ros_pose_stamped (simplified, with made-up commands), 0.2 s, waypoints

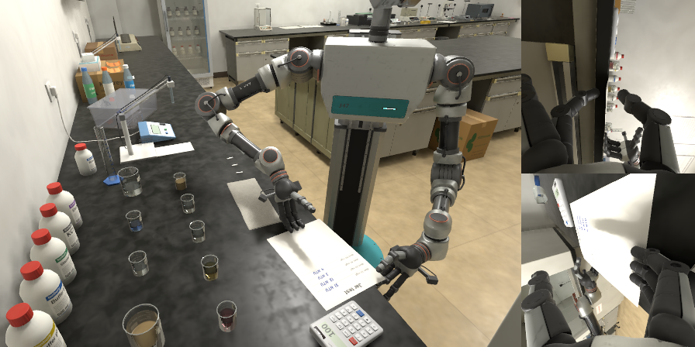R 501 -186 46, 60 54 -59, -44 -39 -81, 119, tips 0 -96 132, 23 41 146, 0 41 146, -23 41 146. L 625 52 0, 67 -74 0, 0 0 100, 26, tips 0 23 144, 23 -103 129, 0 -21 146, -23 -103 129. Base. Camera 1310 -126 706, -84 -20 -51, -22 97 -1
right_pose: {position: {x: 0.5015, y: -0.1864, z: 0.0462}, orientation: {x: -0.814, y: 0.362, z: -0.184, w: 0.416}}
right_gripper: {position: 0.1194}
right_thumb: {thumb_x: 0.0000, thumb_y: -0.0961, thumb_z: 0.1323}
right_index: {index_x: 0.0230, index_y: 0.0410, index_z: 0.1463}
right_middle: {middle_x: 0.0000, middle_y: 0.0410, middle_z: 0.1463}
right_ring: {ring_x: -0.0230, ring_y: 0.0411, ring_z: 0.1463}
left_pose: {position: {x: 0.6250, y: 0.0516, z: -0.0001}, orientation: {x: 0.660, y: 0.253, z: 0.257, w: 0.659}}
left_gripper: {position: 0.0265}
left_thumb: {thumb_x: 0.0000, thumb_y: 0.0234, thumb_z: 0.1445}
left_index: {index_x: 0.0230, index_y: -0.1028, index_z: 0.1289}
left_middle: {middle_x: 0.0000, middle_y: -0.0208, middle_z: 0.1465}
left_ring: {ring_x: -0.0230, ring_y: -0.1028, ring_z: 0.1289}
base: {forward: 0.0000, left: 0.0000, turn_left: 0.000}

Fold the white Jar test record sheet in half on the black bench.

right_pose: {position: {x: 0.5026, y: -0.1861, z: 0.0438}, orientation: {x: -0.813, y: 0.362, z: -0.185, w: 0.418}}
right_gripper: {position: 0.1222}
right_thumb: {thumb_x: 0.0000, thumb_y: -0.0958, thumb_z: 0.1325}
right_index: {index_x: 0.0230, index_y: 0.0445, index_z: 0.1465}
right_middle: {middle_x: 0.0000, middle_y: 0.0446, middle_z: 0.1465}
right_ring: {ring_x: -0.0230, ring_y: 0.0446, ring_z: 0.1465}
left_pose: {position: {x: 0.6294, y: 0.0475, z: 0.0003}, orientation: {x: 0.661, y: 0.254, z: 0.257, w: 0.658}}
left_gripper: {position: 0.0266}
left_thumb: {thumb_x: 0.0000, thumb_y: 0.0225, thumb_z: 0.1443}
left_index: {index_x: 0.0230, index_y: -0.1028, index_z: 0.1290}
left_middle: {middle_x: 0.0000, middle_y: -0.0211, middle_z: 0.1466}
base: {forward: -0.0001, left: -0.0002, turn_left: 0.000}
